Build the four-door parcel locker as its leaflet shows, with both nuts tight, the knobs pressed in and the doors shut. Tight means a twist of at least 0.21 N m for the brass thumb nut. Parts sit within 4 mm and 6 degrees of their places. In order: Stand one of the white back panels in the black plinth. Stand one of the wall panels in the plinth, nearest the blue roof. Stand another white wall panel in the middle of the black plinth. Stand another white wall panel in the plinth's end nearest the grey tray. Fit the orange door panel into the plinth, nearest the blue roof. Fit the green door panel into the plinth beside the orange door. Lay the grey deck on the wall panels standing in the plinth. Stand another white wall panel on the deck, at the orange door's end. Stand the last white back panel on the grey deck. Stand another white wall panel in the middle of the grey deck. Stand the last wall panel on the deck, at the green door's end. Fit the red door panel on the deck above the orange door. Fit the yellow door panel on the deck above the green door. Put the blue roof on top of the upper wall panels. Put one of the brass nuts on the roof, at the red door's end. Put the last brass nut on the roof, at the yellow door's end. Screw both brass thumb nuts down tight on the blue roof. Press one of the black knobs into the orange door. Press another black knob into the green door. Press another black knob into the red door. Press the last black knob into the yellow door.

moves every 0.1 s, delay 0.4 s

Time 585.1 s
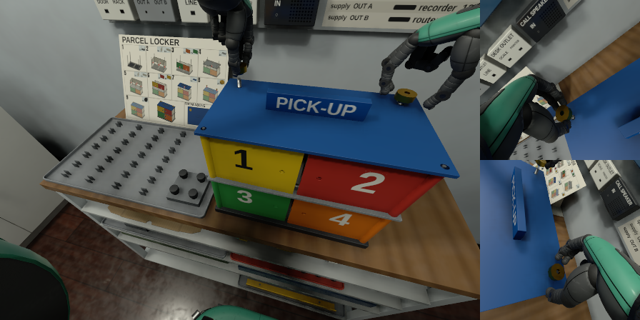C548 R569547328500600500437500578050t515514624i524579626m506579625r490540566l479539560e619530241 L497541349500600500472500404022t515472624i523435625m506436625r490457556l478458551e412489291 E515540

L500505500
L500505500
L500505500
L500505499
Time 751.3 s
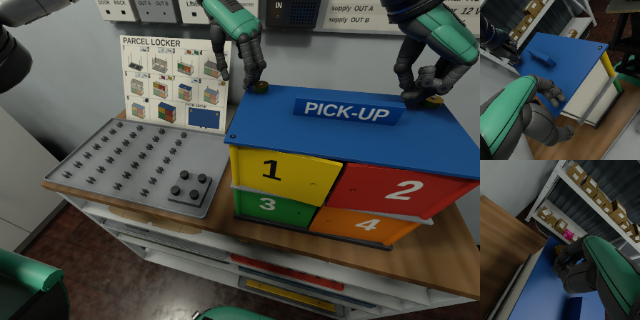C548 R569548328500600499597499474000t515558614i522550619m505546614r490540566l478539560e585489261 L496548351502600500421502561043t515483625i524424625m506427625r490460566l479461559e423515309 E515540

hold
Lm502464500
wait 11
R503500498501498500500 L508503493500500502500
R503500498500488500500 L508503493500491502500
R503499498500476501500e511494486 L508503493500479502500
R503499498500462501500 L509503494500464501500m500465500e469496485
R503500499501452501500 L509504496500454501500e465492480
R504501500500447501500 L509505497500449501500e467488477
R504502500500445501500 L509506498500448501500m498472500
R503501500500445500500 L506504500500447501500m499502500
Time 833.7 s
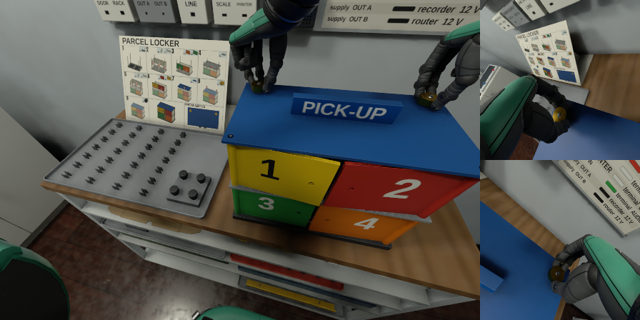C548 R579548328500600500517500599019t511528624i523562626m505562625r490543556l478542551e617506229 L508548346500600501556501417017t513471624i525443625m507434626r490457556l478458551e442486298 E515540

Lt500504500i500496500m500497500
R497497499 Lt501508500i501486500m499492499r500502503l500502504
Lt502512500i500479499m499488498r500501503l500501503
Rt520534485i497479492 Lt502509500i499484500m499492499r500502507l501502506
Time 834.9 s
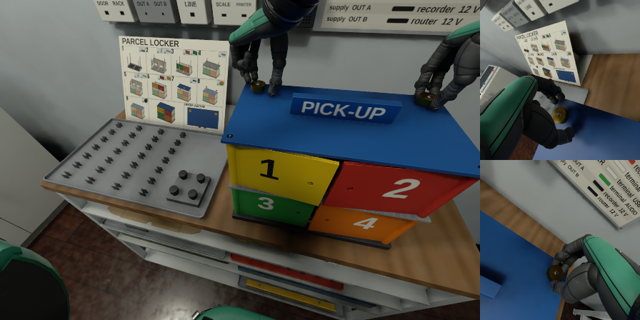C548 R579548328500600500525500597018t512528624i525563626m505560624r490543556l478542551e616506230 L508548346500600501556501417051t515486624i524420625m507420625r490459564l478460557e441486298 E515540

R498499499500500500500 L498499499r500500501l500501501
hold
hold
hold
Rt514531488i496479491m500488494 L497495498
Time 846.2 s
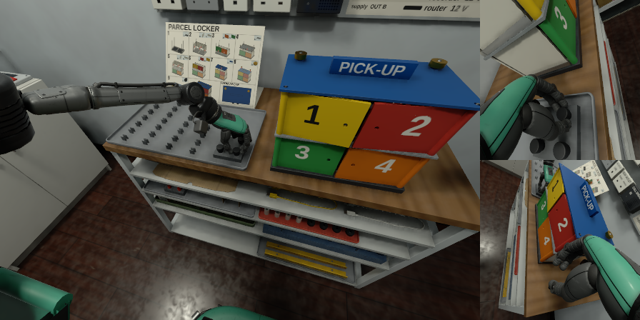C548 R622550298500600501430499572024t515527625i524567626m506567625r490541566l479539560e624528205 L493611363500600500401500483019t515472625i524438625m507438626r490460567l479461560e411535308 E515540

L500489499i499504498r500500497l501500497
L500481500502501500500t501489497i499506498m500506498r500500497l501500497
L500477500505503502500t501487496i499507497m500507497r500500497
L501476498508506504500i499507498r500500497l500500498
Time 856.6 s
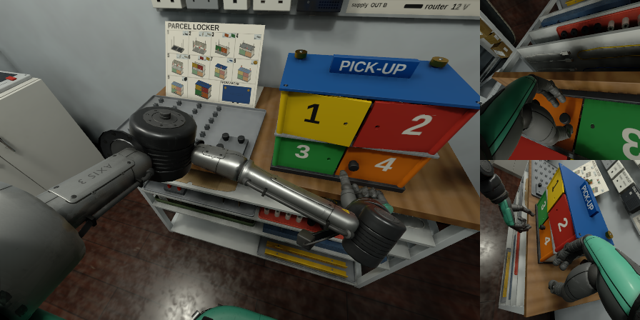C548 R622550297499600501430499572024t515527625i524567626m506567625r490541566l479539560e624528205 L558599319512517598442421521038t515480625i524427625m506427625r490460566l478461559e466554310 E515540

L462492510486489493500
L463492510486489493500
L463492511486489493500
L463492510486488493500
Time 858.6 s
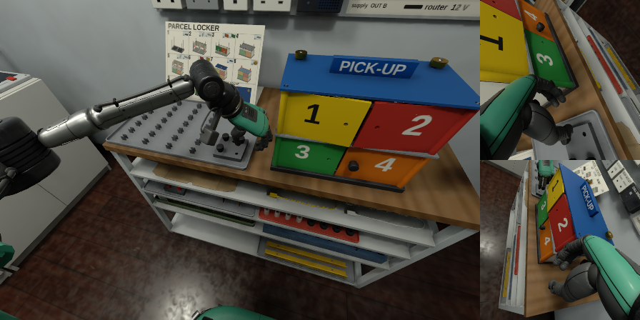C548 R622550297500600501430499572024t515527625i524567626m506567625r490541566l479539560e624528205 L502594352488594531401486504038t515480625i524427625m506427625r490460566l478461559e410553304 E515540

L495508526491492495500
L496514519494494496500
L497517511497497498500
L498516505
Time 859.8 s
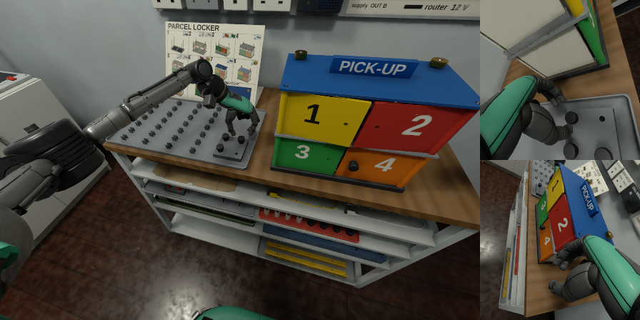C548 R622550297500600501430499572024t515527625i524567626m506567625r490541566l479539560e624528205 L497603376499600500401499483038t515480625i524427625m506427625r490460566l478461559e423557309 E515540

L499510499500500499500
L499509499
L500505500
hold
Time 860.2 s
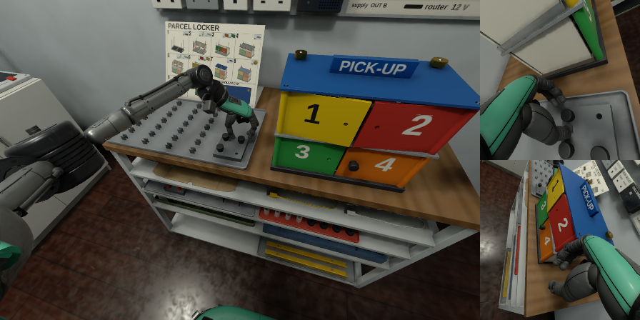C548 R622550297500600501430499572024t515527625i524567626m506567625r490541566l479539560e624528205 L497607376499600500401499483038t515480625i524427625m506427625r490460566l478461559e423558308 E515540

hold
hold
Lt500494499i500504500m500504500
hold
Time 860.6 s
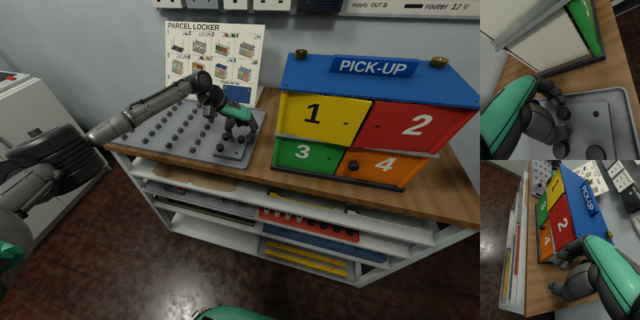C548 R622549297500600501430499572024t515527625i524567626m506567625r490541566l479539560e624528205 L497610376500600500401500483038t515480625i524427625m506427625r490460566l478461559e423559308 E515540

Lt500494500m500504501
Li500504500m500504500
Lt500497500i500504500m500505500
Lt500496500i500504500m500506500
Lt500496500i500504500m500505500
Lt500496500i500504500m500505500
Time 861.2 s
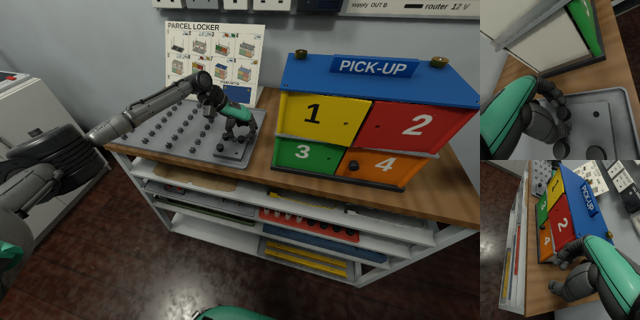C548 R622549297500600501430499572024t515527625i524567626m506567625r490541566l479539560e624528205 L497610376500600500401500483029t515475624i524430625m506430625r490460566l478461559e423559308 E515540

Lt500501500i500504500m500501500
Li500504501
Lt500495499i500501500m500503499
Lt501486496i499503498m500506497r500500498l501500498
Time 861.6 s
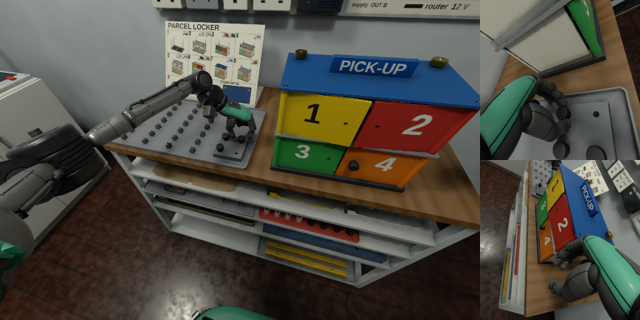C548 R622549297500600501430499572024t515527625i524567626m506567625r490541566l479539560e624528205 L497610376500600500401500483020t515471624i524435625m506436626r490460566l478461559e423559308 E515540

Lr500500497
Lt501486496i499505498m499507497l501500497
Li499506498m499508497r500500497
L500496500t501486496r500500497l500500498
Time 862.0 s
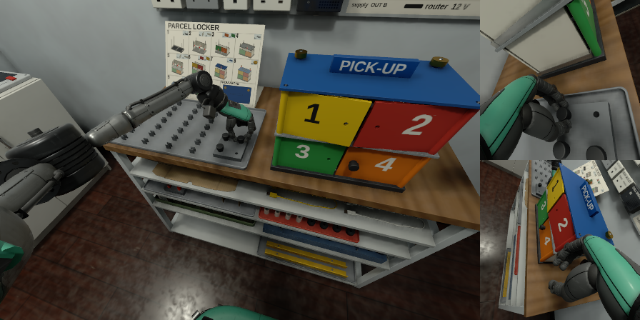C548 R622549297500600501430499572024t515527625i524567626m506567625r490541566l479539560e624528205 L497610376500600500401500483019t515472625i524438626m506438626r490460566l478461559e423559308 E515540

L500489500r500500497l500500498
L500482500501501501500r500500497l500500498
L501477499504503502500
L501476496508506504500r500499497l500499498
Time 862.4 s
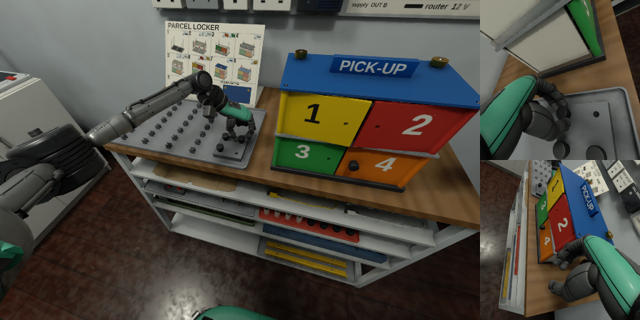C548 R622549297500600501430499572024t515527625i524567626m506567625r490541566l479539560e624528205 L497610376500600500401500483016t515469624i524437625m506438625r490460563l479461556e423559308 E515540

L502478492511508506500
L503482484512510507500
L504488474513511507500t501485496i499507498m500508497r500499499l500499499
L503492468514511507500t501483495i499508498m500509497l500499499
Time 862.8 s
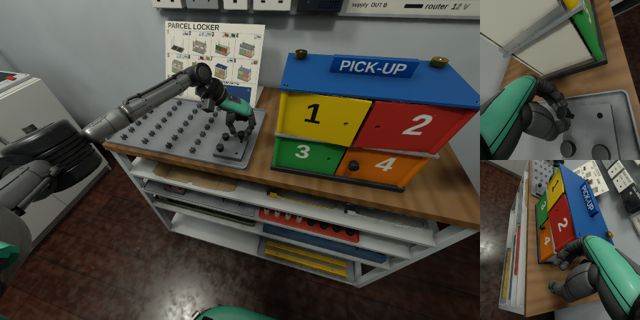C548 R622549297500600501430499572024t515527625i524567626m506567625r490541566l479539560e624528205 L497604376499600502401499485016t515469624i524438625m506438625r490460559l479460554e422557308 E515540

L503494466514511507500t501481494i499509498m500510496r499499499l500499499e479493492
L504495466514511507500r499499499
L504496465513511508500i498509497
L504496465513510508500r500499499
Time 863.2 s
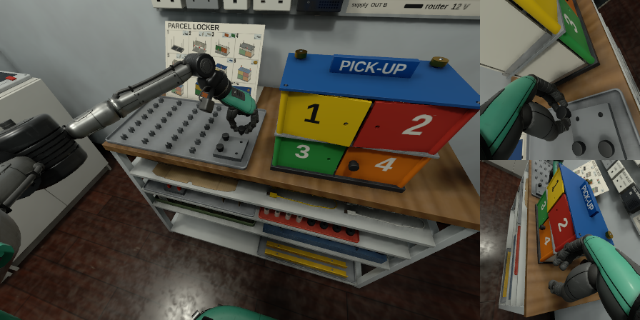C548 R622550297499600501430499572024t515527625i524567626m506567625r490541566l479539560e624528205 L498597370491598520400492497016t515469624i524438625m506438625r490459557l478459552e416554307 E515540

L502496466514510507500
L502497467514511507500
L504498467513511508500
L507498469513511508500
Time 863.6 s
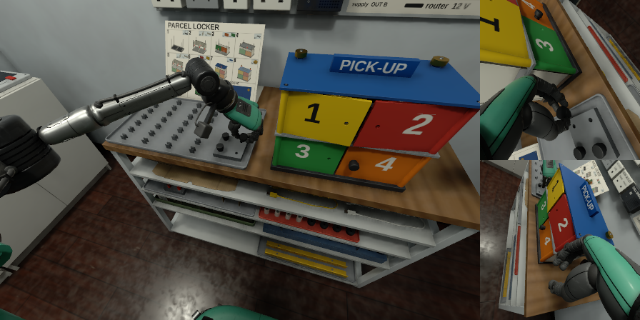C548 R622549297499600501430499572024t515527625i524567626m506567625r490541566l479539560e624528205 L499594357487590541402481510015t515468624i524438625m506438625r490458556l478458551e409552304 E515540

L509499471514511508500
L511500474514511507500
L513500475514511507500
L515501477514511507500
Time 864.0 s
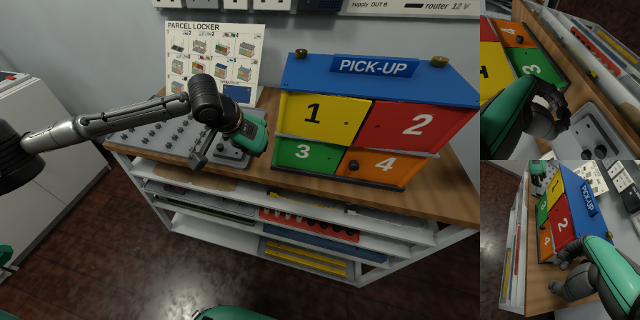C548 R622549297500600501430499572024t515527625i524567626m506567625r490541566l479539560e624528205 L500593344485579560407468519015t515468624i524438625m506438625r490457556l478458551e405551301 E515540

L518503480514511508500
L521505483514511508500
L524506485514511507500e527506511
L526507487514511507500
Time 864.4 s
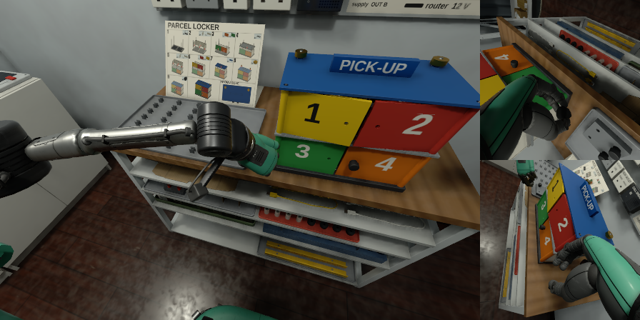C548 R622549297500600501430499572024t515527625i524567626m506567625r490541566l479539560e624528205 L504592334489564576415454525015t515468624i524438625m506438625r490457556l478458551e407552302 E515540

L528507490514510507500
L530508491514511507500
L530508493514511507500
L529508493514511508500
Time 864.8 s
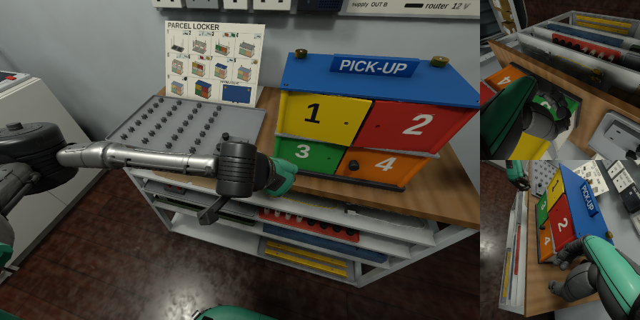C548 R622549297500600501430499572024t515527625i524567626m506567625r490541566l479539560e624528205 L513593327496546589424440527015t515468624i524438625m506438625r490457556l478458551e416556306 E515540

L528507492514511508500
L527507493514511507500
L527506496514511507500
L527506501512510506500
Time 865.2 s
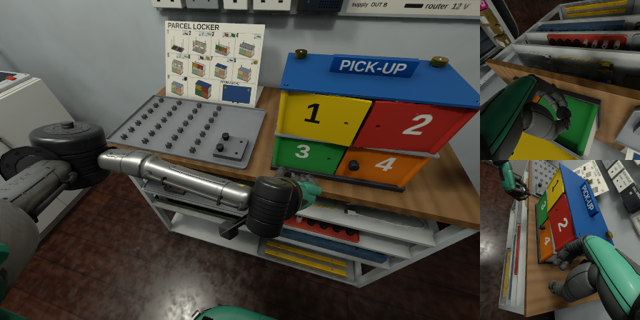C548 R622549297500600501430499572024t515527625i524567626m506567625r490541566l479539560e624528205 L525596323506527596435428524015t515468624i524438625m506438625r490457556l478458551e430559310 E515540

L527505506509508505500
L525505510506505503500
L523503514e517495500
L518502515
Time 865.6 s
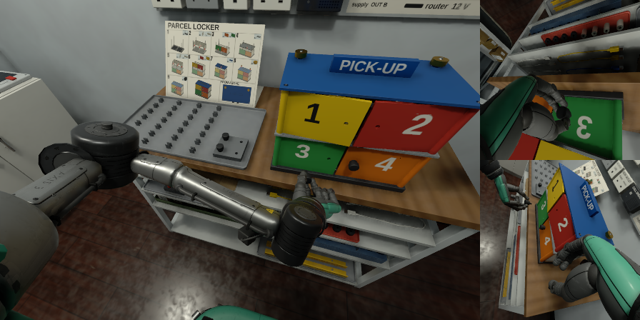C548 R622549297500600501430499572024t515527625i524567626m506567625r490541566l479539560e624528205 L537598321519509598446417518015t515468624i524438625m506438625r490457556l478458551e442560311 E515540

L513500514500501500500
L507501509
L503499505
hold
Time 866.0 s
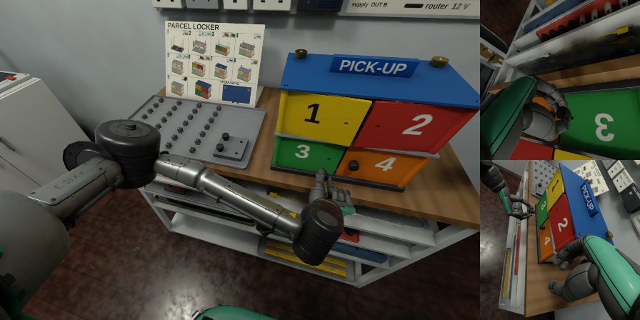C548 R622550297500600501430499572024t515527625i524567626m506567625r490541566l479539560e624528205 L548600325526500597452413513015t515468624i524438625m506438625r490457556l478458551e451560311 E515540

hold
hold
L499500501
L499500503499502500500
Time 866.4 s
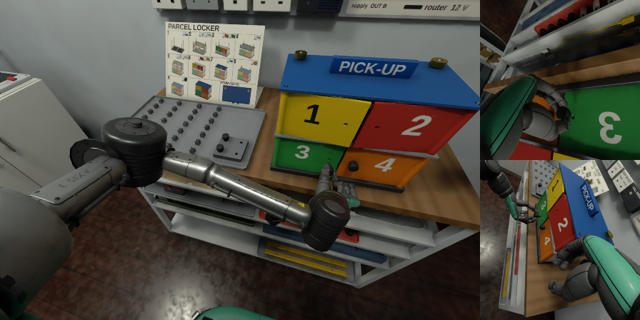C548 R622550298500600501430499572024t515527625i524567626m506567625r490541566l479539560e624528205 L551601329526500596452413513015t515468624i524438625m506438625r490457556l478458551e453559311 E515540

L500499504
L501499504499502500500
L501500504
L501500504500501500500
L501500504
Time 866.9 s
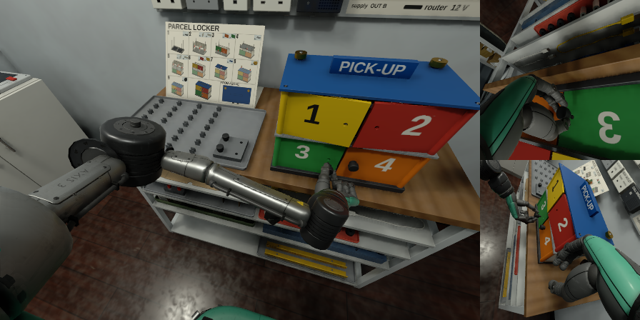C548 R622550298500600501430499572024t515527625i524567626m506567625r490541566l479539560e624528205 L551601330527501596452413514015t515468624i524438625m506438625r490457556l478458551e452559311 E515540

L500500504
L500500504
L501500504
L501500504
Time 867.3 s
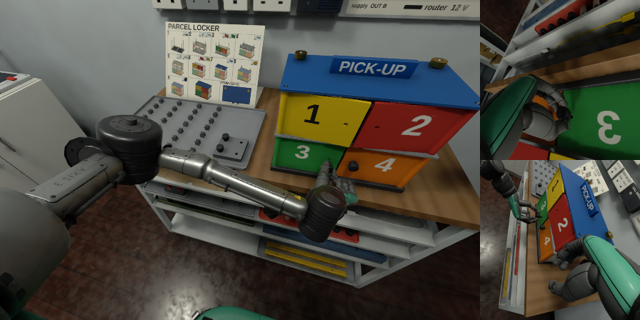C548 R622550297500600501430499572024t515527625i524567626m506567625r490541566l479539560e624528205 L552601331529501596453413516015t515468624i524438625m506438625r490457556l478458551e451558312 E515540

L501499504
L501499504
L501500505
L502500507
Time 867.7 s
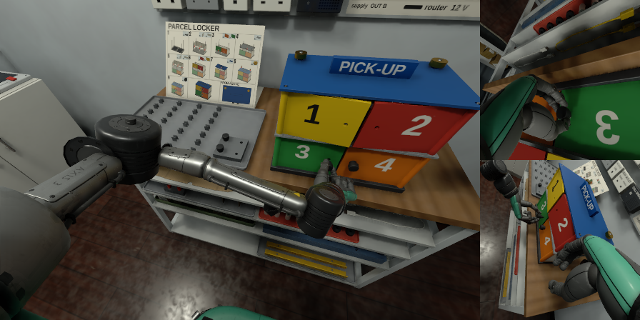C548 R622550298500600501430499572024t515527625i524567626m506567625r490541566l479539560e624528205 L552601333529501596453413516015t515468624i524438625m506438625r490457556l478458551e451558312 E515540

L500500501
hold
hold
hold
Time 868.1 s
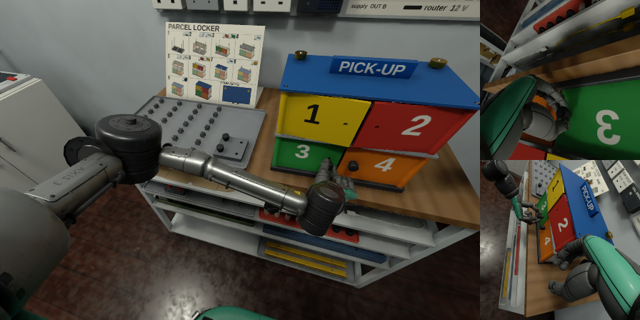C548 R622550298500600501430499572024t515527625i524567626m506567625r490541566l479539560e624528206 L553601334530501596453413516015t515468624i524438625m506438625r490457556l478458551e451558312 E515540

hold
hold
hold
L499498500
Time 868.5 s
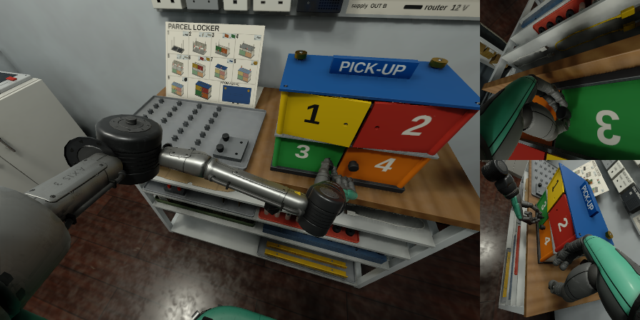C548 R622550297500600501430499572024t515527625i524567626m506567625r490541566l479539560e624528205 L553601333529501596453413516015t515468624i524438625m506438625r490457556l478458551e451558311 E515540

L498497501
L499498502499499500500
L500499503
L501499504
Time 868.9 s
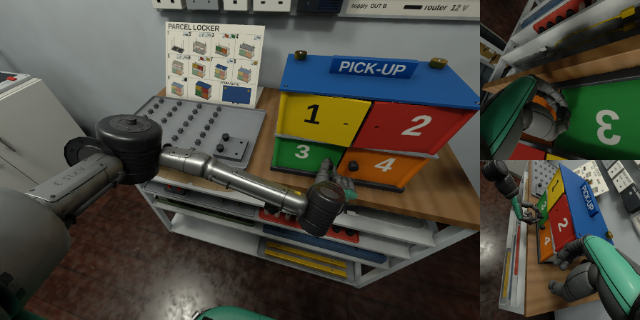C548 R622550298500600501430499572024t515527625i524567626m506567625r490541566l479539560e624528205 L553601333529501596453413516015t515468624i524438625m506438625r490457556l478458551e451558312 E515540

L501499506
L500499507
L500500506
L499500505
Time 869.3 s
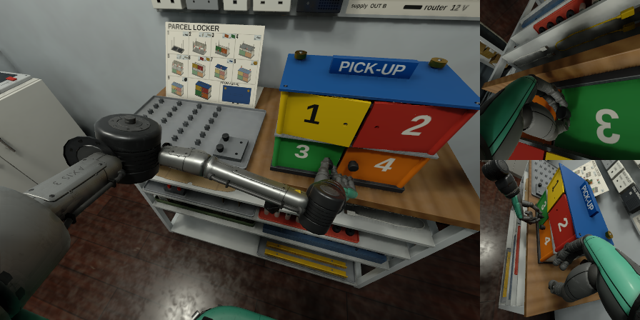C548 R622550298500600501430499572024t515527625i524567626m506567625r490541566l479539560e624528205 L552600334529502596453413516015t515468624i524438625m506438625r490457556l478458551e451558312 E515540

L500499504
L500499504
L500499505
Lt503482494m500511495
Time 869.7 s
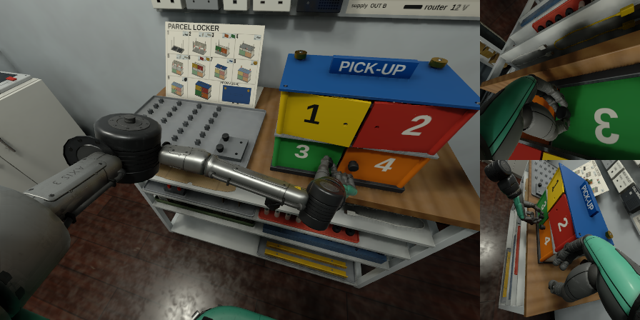C548 R622550297499600501430499572024t515527625i524567626m506567625r490541566l479539560e624528205 L553600336529502596452414516015t514468624i524438625m506438625r490457556l478458551e451557312 E515540

hold
hold
L500500500500500500500
hold
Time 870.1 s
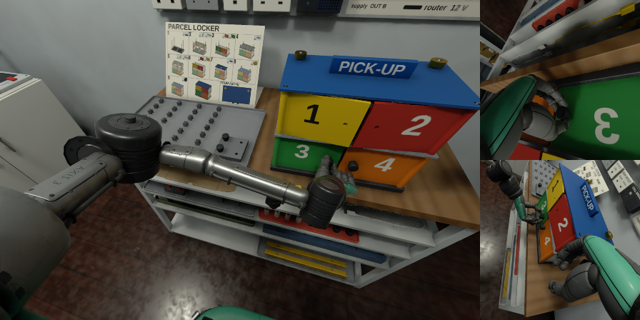C548 R622550298500600501430499572024t515527625i524567626m506567625r490541566l479539560e624528205 L553600336529502596452414516015t514468624i524438625m506438625r490457556l478458551e451557312 E515540

L499500501
hold
L500500500
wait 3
Lt503484495m499510496
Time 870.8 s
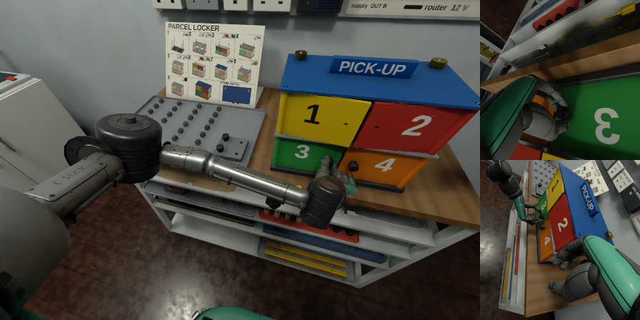C548 R622550298500600501430499572024t515527625i524567626m506567625r490541566l479539560e624528205 L553600336529502596452414517015t515468624i524438625m507438625r490457556l478458551e451557312 E515540

Lt501493498i499504499m499505498
Lt500501500i500499500m500499500
hold
Lt500501500i500498500m501498500
Lt500502500i500498500m500498500
Lt500504500i500496500m500496500
Lt500509500i500491500m500490500r500500503l501502502
Li500493500m500492500r500501504l501503503
Lr500502507l501502506
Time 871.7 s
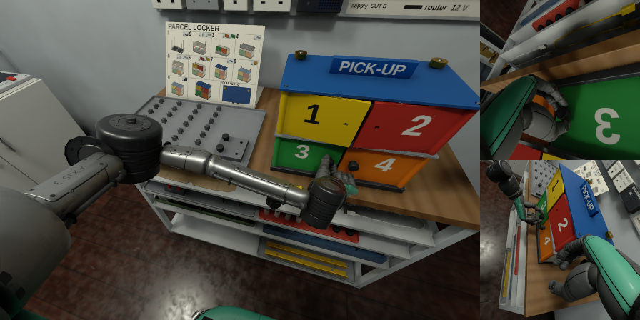C548 R622550298500600501430499572024t515527625i524567626m506567625r490541566l479539560e624528205 L553600336529502596452414516020t515470624i524436625m507436625r490457556l478458551e452558312 E515540

Lr500501504
Lr500499503
Lr500500502l500500502
Lr500500502l500500502
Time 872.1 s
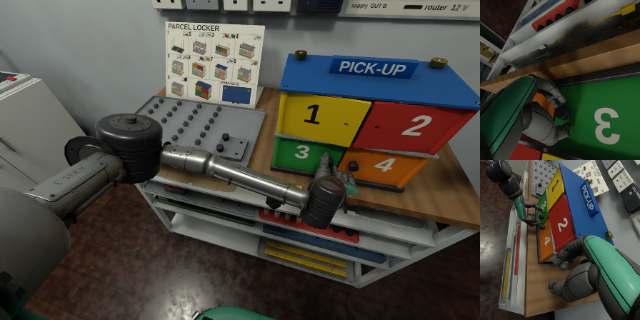C548 R622550298500600501430499572024t515527625i524567626m506567625r490541566l479539560e624528205 L553600336529502596452414516036t515479624i524428625m507427625r490458559l479461554e452558312 E515540

hold
Lr500501501l500500501
Lr500501501
L499499498
L497499497r500500501
L495499494r500500501
L494499491499499500500
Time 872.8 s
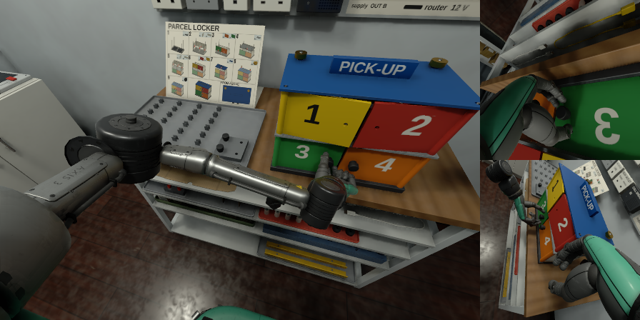C548 R622550298500600501430499572024t515527625i524567626m506567625r490541566l479539560e624528205 L553600336529502596452414517038t515480624i524428625m507426625r490459565l479461559e452558312 E515540

L492499487496496498500
L490498484494494496500
L488498481491492495500
L486496479489491494500
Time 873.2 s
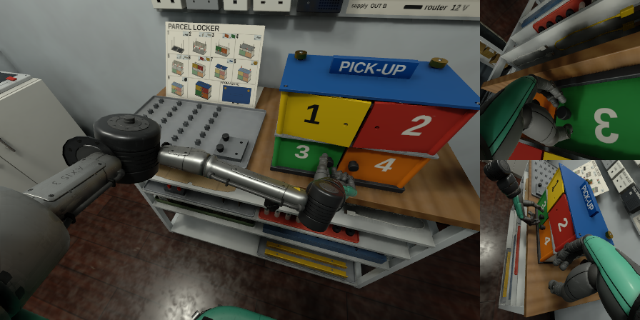C548 R622550297500600501430499572024t515527625i524567626m506567625r490541566l479539560e624528205 L552600334529502596452414517038t515480624i524428625m507426625r490460566l478461559e451558312 E515540

L482496480487490494500
L479495484486489493500
L475494490485488493500
L470493497486488493500
